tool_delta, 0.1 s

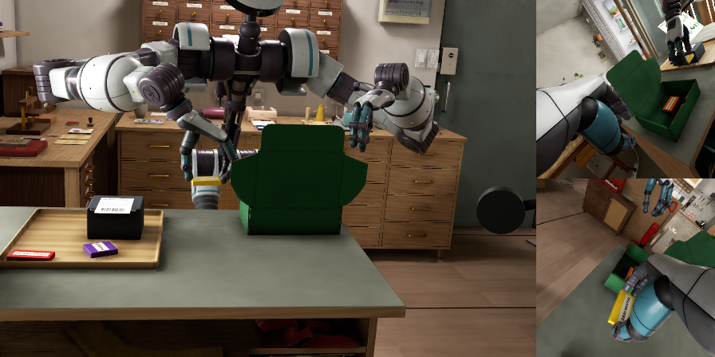R -134 372 1497, -1 100 0, 98 0 21, 64, tips 22 15 153, 30 99 154, 5 100 154. L 265 295 1631, -15 94 -31, 41 34 85, 30, tips 21 -33 153, 30 -83 155, 6 -84 154. Base. Camera 1361, 1 24 97, 100 -6 0

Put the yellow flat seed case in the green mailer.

R493555503499500501485t501515499i500491499m500495499 L500500500500500500499t500500500i500500500 B500500500
